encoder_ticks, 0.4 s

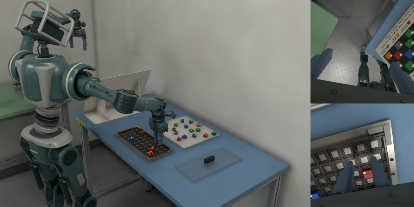R joints 91 104 -114 110 -98 68 29, 271 -517 57, 0 0 -100, -36 -93 0, 32. L joints 121 43 -95 82 -69 109 -138, 479 250 408, 0 0 -100, 0 -100 0, 110. Torso joints 492. Base. Camera -972 -1333 910, 76 51 -40, 56 -83 0
3086,3232,747,3298,929,2825,2375,32,3425,2533,971,2981,1261,3290,478,110,492,0,0,2048

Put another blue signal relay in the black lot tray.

3064,2994,769,3012,1047,2812,2341,32,3425,2533,971,2981,1261,3290,477,110,492,0,0,2048
